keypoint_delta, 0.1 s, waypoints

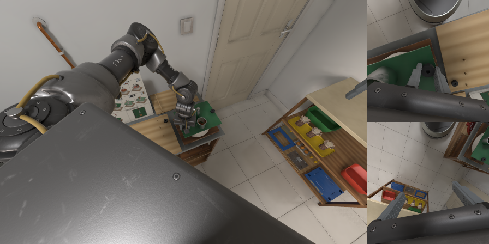R 526 278 225, 0 100 0, -85 0 53, 110. L 8 684 364, 0 100 0, -99 0 14, 28. Base. Head 32 59. Camera 814, 0 86 51, 100 0 0

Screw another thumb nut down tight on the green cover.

R500500500 L500500500510499498489499500 B500500500 E500500
